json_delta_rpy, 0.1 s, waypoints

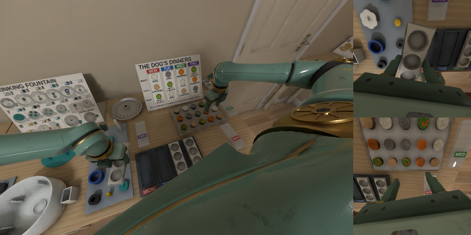R 349 -432 160, 0 0 -100, 0 -100 0, 69. L 339 80 147, 0 0 -100, -47 -88 0, 58. Base. Camera 93 -41 637, 50 -32 -80, -54 -84 0

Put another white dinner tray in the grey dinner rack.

{"right": {"position": {"x": -0.3, "y": 1.2, "z": -0.5}, "rotation": {"roll": 0.0, "pitch": -0.3, "yaw": 0.5}}, "left": {"position": {"x": 0.7, "y": 1.4, "z": 0.2}, "rotation": {"roll": 0.1, "pitch": 0.2, "yaw": 0.3}, "grip": 0.44}, "base": {"forward": -13.6, "left": -61.1, "turn_left": 3.5}}
